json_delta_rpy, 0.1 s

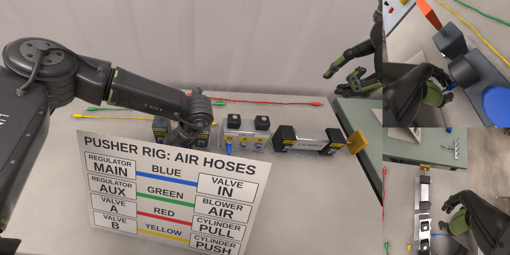R 425 -331 332, 30 36 -88, -58 -67 -47, 25, tips 16 26 124, 23 67 125, 6 67 125, -10 40 66, -21 39 60. L 418 10 53, -2 -31 -95, -11 -95 31, 20, tips 15 -29 124, 24 -64 125, 6 -64 125, -10 -41 62, -21 -39 56. Base. Camera 98 -4 601, 61 -1 -79, -2 -100 0

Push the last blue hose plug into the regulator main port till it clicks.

{"left": {"position": {"x": -0.2, "y": -0.3, "z": 0.0}, "grip": 0.12, "thumb": {"thumb_x": -0.2, "thumb_y": -2.6, "thumb_z": 0.0}, "index": {"index_x": 0.0, "index_y": 2.5, "index_z": 0.0}, "middle": {"middle_x": 0.5, "middle_y": 2.4, "middle_z": 0.0}, "ring": {"ring_x": 0.0, "ring_y": 0.2, "ring_z": 1.0}, "little": {"little_x": 0.2, "little_y": -0.1, "little_z": 2.1}}}
